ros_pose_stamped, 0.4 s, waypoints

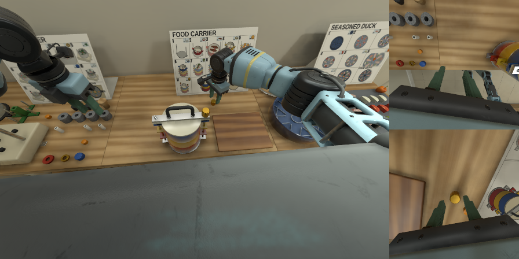R 615 -159 47, 0 0 -100, 89 45 0, 43. L 437 292 233, 0 0 -100, -24 -97 0, 43. Base. Head -6 60. Camera 148 -7 557, 49 -5 -87, -10 -99 0
right_pose: {position: {x: 0.6151, y: -0.1592, z: 0.0469}, orientation: {x: -0.523, y: -0.852, z: 0.000, w: 0.001}}
right_gripper: {position: 0.0433}
left_pose: {position: {x: 0.4367, y: 0.2925, z: 0.2329}, orientation: {x: 0.993, y: -0.120, z: 0.000, w: 0.001}}
left_gripper: {position: 0.0428}
base: {forward: 0.0000, left: 0.0000, turn_left: 0.000}
head: {pan: -0.101, tilt: 1.051}

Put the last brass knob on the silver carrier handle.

right_pose: {position: {x: 0.6173, y: -0.1574, z: 0.0389}, orientation: {x: -0.526, y: -0.850, z: 0.000, w: 0.000}}
right_gripper: {position: 0.0403}
left_pose: {position: {x: 0.4371, y: 0.2924, z: 0.2326}, orientation: {x: 0.993, y: -0.120, z: 0.000, w: 0.001}}
head: {pan: -0.099, tilt: 1.050}
